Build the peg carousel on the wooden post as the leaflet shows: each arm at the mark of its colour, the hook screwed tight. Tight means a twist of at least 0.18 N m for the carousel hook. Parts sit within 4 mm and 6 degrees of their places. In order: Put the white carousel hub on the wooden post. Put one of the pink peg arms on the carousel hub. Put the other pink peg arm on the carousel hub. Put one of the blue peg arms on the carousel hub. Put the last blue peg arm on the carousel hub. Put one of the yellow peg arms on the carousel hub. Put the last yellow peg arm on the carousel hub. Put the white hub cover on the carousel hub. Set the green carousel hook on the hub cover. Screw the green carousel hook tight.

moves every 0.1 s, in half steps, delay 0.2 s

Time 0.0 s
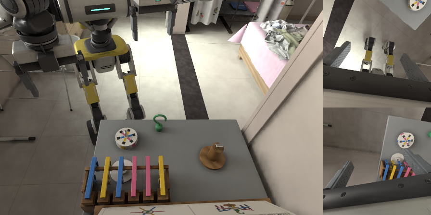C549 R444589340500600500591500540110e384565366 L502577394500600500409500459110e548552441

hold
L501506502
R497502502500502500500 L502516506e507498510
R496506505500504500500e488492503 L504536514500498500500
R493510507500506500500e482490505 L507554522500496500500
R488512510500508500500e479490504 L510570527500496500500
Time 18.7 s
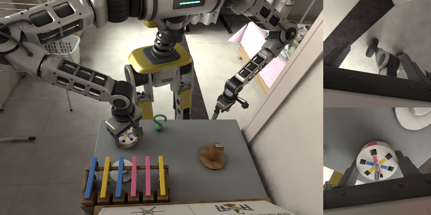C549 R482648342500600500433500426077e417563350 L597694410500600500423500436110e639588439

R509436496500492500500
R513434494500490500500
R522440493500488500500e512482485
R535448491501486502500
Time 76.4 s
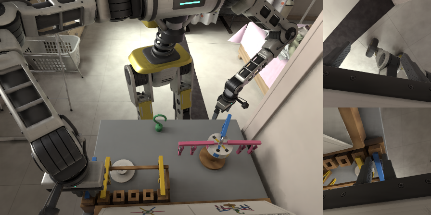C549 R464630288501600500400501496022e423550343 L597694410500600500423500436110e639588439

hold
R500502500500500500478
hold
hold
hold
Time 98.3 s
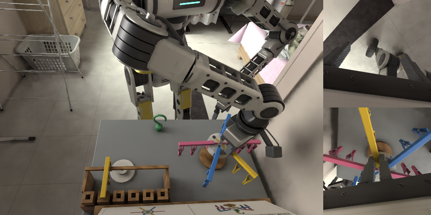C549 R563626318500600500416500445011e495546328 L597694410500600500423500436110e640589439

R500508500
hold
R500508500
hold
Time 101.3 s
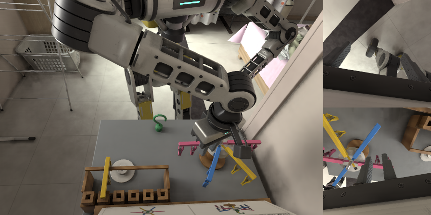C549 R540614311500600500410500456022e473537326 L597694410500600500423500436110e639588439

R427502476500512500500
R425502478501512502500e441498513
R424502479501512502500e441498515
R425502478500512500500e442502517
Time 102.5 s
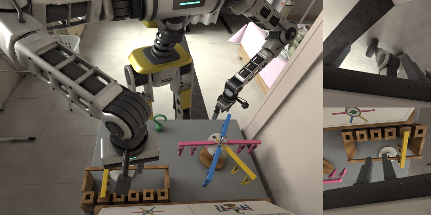C549 R490615296500600500402500481022e434541336 L597694410500600500423500436110e640589439

R445530479501514502500
R460544479501512502500
R473552482500510500500
R484554487500508500500
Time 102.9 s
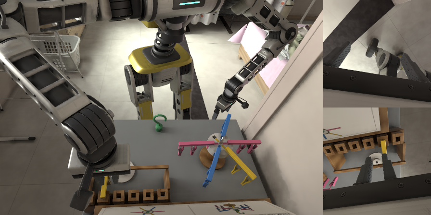C549 R477620292500600501400500491022e427545340 L597694410500600500423500436110e640589439

R493542493e502522496
R498526497
R497512499
hold
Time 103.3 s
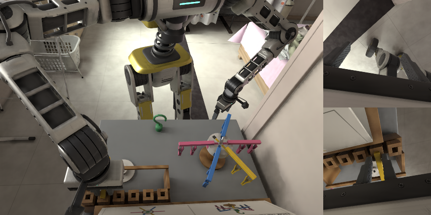C549 R474630289500600501400500495022e428550339 L597694410500600500423500436110e640589439

R501500502
hold
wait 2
R500500500500500500478
hold
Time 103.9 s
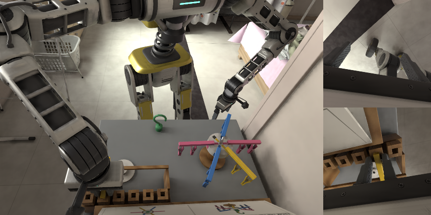C549 R474631289500600501400500495022e428551339 L597694410500600500423500436110e639589439

hold
hold
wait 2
R502494499
R502486499
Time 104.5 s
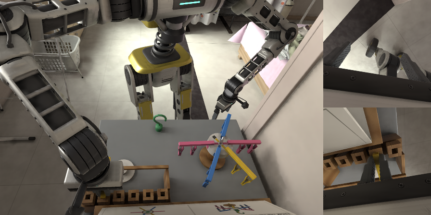C549 R474631289500600501400500495011e428551339 L597694410500600500423500436110e639589439

R500470500
R500458500
R500444500
R498436501
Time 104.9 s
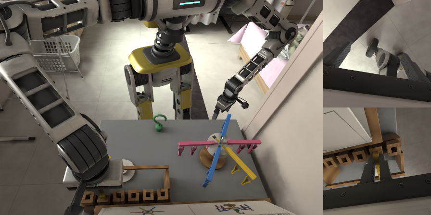C549 R474629289500600501400500495011e427550339 L597694410500600500423500436110e639589439

R501436502500500500500
R507440503
R517448508500498500500
R529454515500494500500
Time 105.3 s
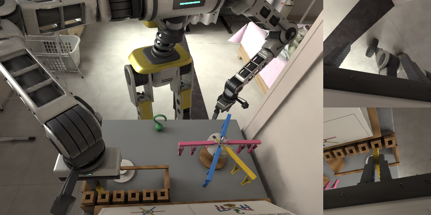C549 R474616289500600500400500495011e425547341 L597694410500600500423500436110e639589439

R540466521500490500500e513478494
R551478526500490500500
R555488528501490502500
R556492530500488500500
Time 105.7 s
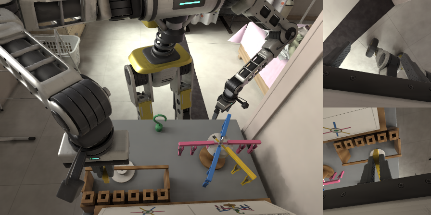C549 R480605292501600500400500491011e426543341 L597694410500600500423500436110e639588439

R557496532502488499500
R557500532502490499500
R560502532500490500500
R560502532500490500500
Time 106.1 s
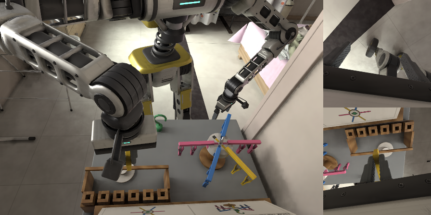C549 R491603299500600500401500483011e431541338 L597694410500600500423500436110e639588439

R559502535500488500500
R558504536500488500500
R556504535500490500500e536486486
R558502534502490499500e541488485
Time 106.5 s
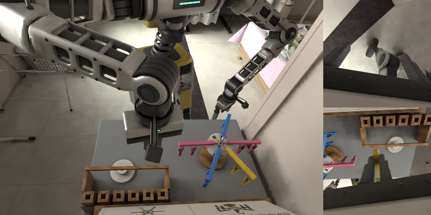C549 R504603306500600500403500475011e439539334 L597694410500600500423500436110e639588439

R558500534502490499500e543488486
R559502535500490500500
R558500534499490498500
R558500534499488498500
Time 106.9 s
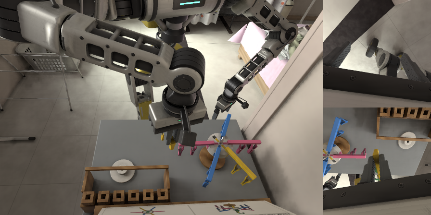C549 R517604313500600501405500468011e448537330 L597694410500600500423500436110e639589439

R556500535500488500500
R559500535500490500500
R561500534502490499500
R558500534502490499500
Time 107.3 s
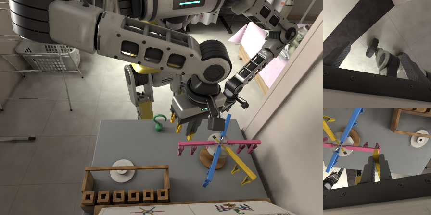C549 R529604321500600500408500460011e459535328 L597694410500600500423500436110e639588439

R557502532500490500500
R554504531500490500500
R549516527500490500500e552500502
R540528521499492498500
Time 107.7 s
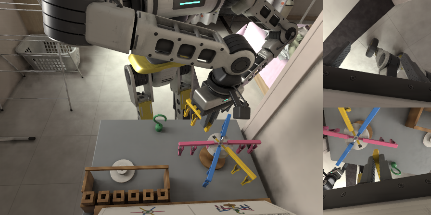C549 R542604328500600500412500453011e471535327 L597694410500600500423500436110e639588439

R530542513499494498500
R522552507500496500500
R511552505
R505546504500498500500
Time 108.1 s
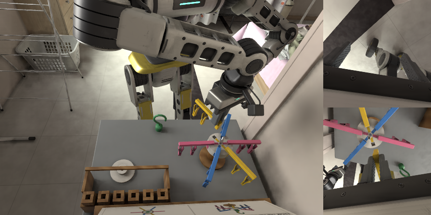C549 R551610333500600500415500448011e481537327 L597694410500600500423500436110e640589439

R501534502
R500522500
hold
hold
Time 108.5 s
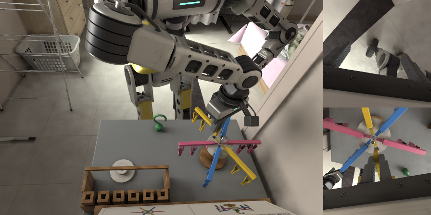C549 R553619334500600500415500447011e485542326 L597694410500600500423500436110e640589439

hold
R500502500
R500504500
hold
R500502500
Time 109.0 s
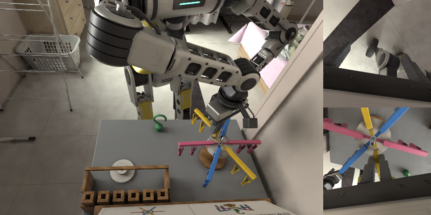C549 R553621333500600500415500447011e485543326 L597694410500600500423500436110e640589439

R500504500
hold
hold
R501500502
